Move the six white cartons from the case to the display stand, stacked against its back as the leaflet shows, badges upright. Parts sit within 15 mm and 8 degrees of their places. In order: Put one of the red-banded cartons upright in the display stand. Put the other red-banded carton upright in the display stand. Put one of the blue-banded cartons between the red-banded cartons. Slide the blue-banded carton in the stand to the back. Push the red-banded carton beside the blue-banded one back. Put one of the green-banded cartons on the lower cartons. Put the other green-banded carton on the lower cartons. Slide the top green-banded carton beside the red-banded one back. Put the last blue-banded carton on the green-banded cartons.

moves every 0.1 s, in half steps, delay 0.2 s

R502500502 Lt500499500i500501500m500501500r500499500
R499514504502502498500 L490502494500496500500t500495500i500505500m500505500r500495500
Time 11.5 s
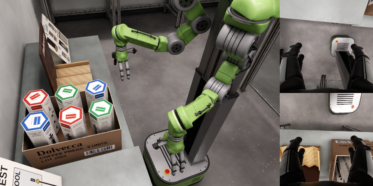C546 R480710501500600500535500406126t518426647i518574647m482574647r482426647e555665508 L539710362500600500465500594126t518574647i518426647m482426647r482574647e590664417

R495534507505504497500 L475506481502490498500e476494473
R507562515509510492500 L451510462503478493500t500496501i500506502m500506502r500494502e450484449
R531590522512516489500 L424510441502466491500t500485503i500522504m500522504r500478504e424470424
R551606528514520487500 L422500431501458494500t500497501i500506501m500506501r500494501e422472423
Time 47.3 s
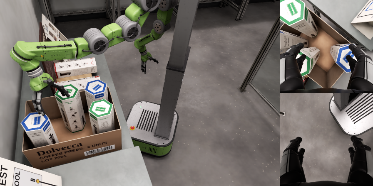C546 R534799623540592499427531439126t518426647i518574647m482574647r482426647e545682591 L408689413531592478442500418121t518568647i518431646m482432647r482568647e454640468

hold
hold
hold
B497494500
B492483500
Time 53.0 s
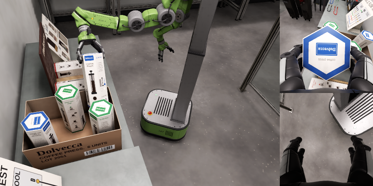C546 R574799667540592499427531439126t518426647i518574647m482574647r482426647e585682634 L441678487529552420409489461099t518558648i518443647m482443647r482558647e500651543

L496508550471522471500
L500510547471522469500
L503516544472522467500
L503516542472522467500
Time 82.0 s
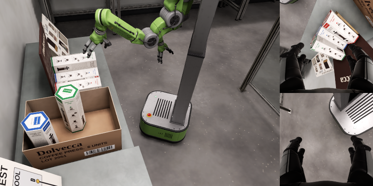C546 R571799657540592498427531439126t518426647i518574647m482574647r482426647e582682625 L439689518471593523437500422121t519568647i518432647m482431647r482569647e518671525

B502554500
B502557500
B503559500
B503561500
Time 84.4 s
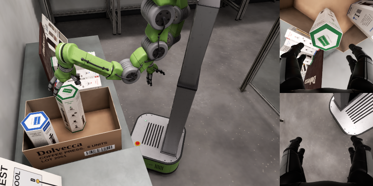C546 R546799585540592499427531439126t518426647i518574647m482574647r482426647e556682553 L413689444471593524437500422121t519568647i518432647m482431647r482569647e493671453

L503538497
L503554497
L502560498t500497500i500501500m500502500r500498500
L502562500t500492500i500507500m500508500r500492500
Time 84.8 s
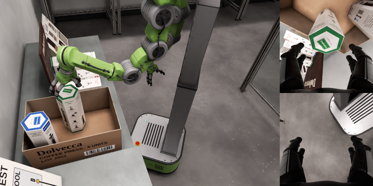C546 R546799585540592499427531439126t518426647i518574647m482574647r482426647e556682553 L413698444471593524437500422121t519568647i518432647m482431647r482569647e495674454

L502556502t500488500i500511500m500511500r500489500
L505542503t500490500i500510500m500511500r500489500
L504528501t500493500i500505500m500499500r500490500
Lt500502501i500506501m500507501r500495501
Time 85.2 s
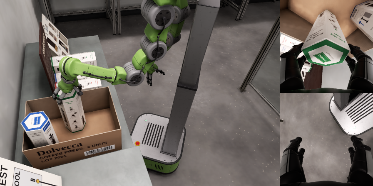C546 R546799585540592499427531439126t518426647i518574647m482574647r482426647e556682553 L413708444471593524437500422104t519559646i518439647m482439646r482559647e499678455

L502506500t500492503i500521502m500522502r500481502
Lt500482502i500536500m500538499r500468500
Lt500478501i500537500m500538499r500463499
L502500500
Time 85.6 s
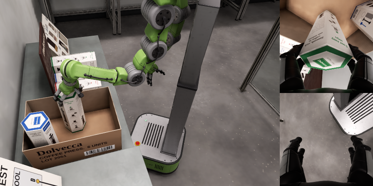C546 R546799585540592499427531439126t518426647i518574647m482574647r482426647e556682553 L413710444471593524437500422101t519558648i518441647m482441647r482558647e499678456

L500484498
L499460496
L500424498498500500500
L505400503
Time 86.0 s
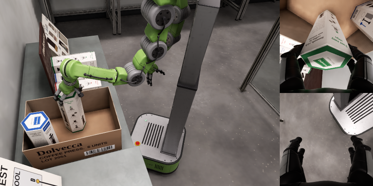C546 R546799585540592499427531439126t518426647i518574647m482574647r482426647e556682553 L413705444471593524437500422099t519558648i518442647m482442647r482557647e498677455

L511394512490502500500
Re500502500 L513406524480504500500e491456514
Re500504500 L516424546464508502500e514454536
Re500504500 L521440567450512505500e534460552
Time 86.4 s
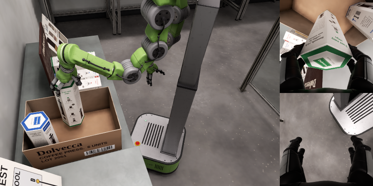C546 R546799585540592499427531439126t518426647i518574647m482574647r482426647e557682553 L414687446471594517437494423099t519558648i518442647m482442647r482557647e494670455

Re502504500 L524458583444514508500e542482554
L526472591443516510500e543502548
L529488594444518514500e549512538
L533498595444518516500
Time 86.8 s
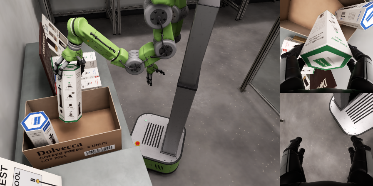C546 R546799585540592499427531439126t518426647i518574647m482574647r482426647e557682552 L419678464464590478431458442099t519557648i518442647m482442647r482557647e502666466

L539508596447520520500
L545514595450524525500
L549524596453526529500
L553534593455528530500
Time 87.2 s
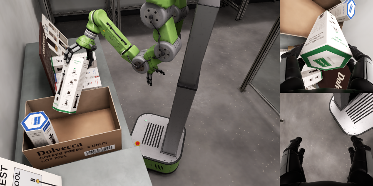C546 R546799585540592499427531439126t518426647i518574647m482574647r482426647e557682552 L426679481448573455432433470099t519557648i518442647m482442647r482557647e514670470

L552544589461532529500
L551552585467534528500
L548560578473534524500
L543564568478534521500
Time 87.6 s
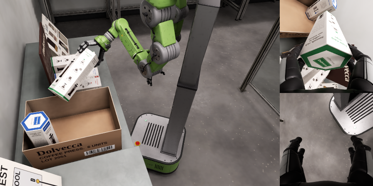C546 R546799585540592499427531439126t518426647i518574647m482574647r482426647e557682552 L436687501424545453447416506099t519557648i518442647m482442647r482557647e521675465

L539572565481536518500
L536582564483538516500
L527586560485540514500
L518584553486540511500
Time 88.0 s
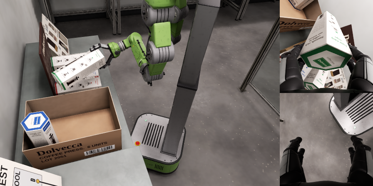C546 R546799585540592499427531439126t518426647i518574647m482574647r482426647e557682552 L445704518407525473466411532099t519557648i518442647m482442647r482557647e522678461

L509576543490536508500
L506566536491530506500
L502552526493522504500
L498538517495516503500
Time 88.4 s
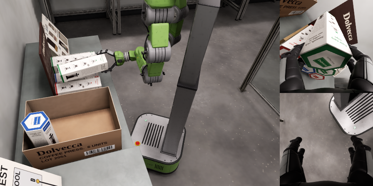C546 R546799585540592499427531439126t518426647i518574647m482574647r482426647e557682552 L447720528402519495481413545099t519557648i518442647m482442647r482557647e522681460

L498524511497512503500
L499514504
L500506500498502502500
hold
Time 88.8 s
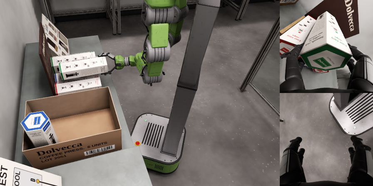C546 R546799585540592499427531439126t518426647i518574647m482574647r482426647e557682552 L447725531402519502484413547099t519557648i518442647m482442647r482557647e522681461

hold
L502496498497500505500
hold
L498506502499502506500
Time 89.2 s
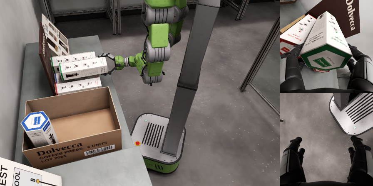C546 R546799585540592499427531439126t518426647i518574647m482574647r482426647e557682552 L446725531402519502484414548099t519557648i518442647m482442647r482557647e522681461

L496522509499502506500
L496532511497502507500
L498530509
L499528506500500502500t500491501i500518501m500519501r500482501
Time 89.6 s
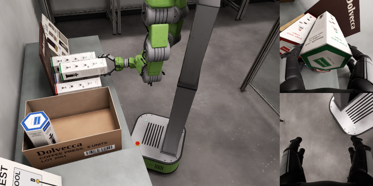C546 R546799585540592499427531439126t518426647i518574647m482574647r482426647e557682552 L446729533401517503487414549099t519557648i518442647m482442647r482557647e521682465

L499522504t500499500i500500501m500500501r500500501
L500512502t500501500i500499500m500499500r500501500
L502504500t500502500i500499500m500500501r500502500
Lt500502500m500500501r500502500
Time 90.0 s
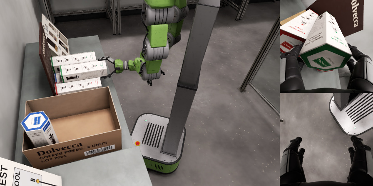C546 R546799585540592499427531439126t518426647i518574647m482574647r482426647e557682552 L445734534401517503487413548104t519558648i518438647m482439647r482558647e520682469

Lt500502500i500499500m500499500r500502500
Lt500509499i500493500m500494500r500508500
Lt500510499i500491500m500493500
Lt500507499i500494500m500495500
L499502496t500502500i500500499
